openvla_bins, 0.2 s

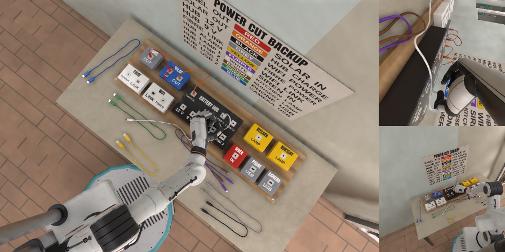R 126 -35 1184, 75 -43 51, -53 -84 8, 10, tips 25 44 155, 25 89 157, 9 62 105, -14 57 94, -30 55 84. Base. Camera 1277, 0 -15 -99

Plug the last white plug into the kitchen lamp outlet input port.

115 133 118 130 119 131 13 128 128 128 128 128 128 128 128 128 128 128 128 128 128 128 128 128 128
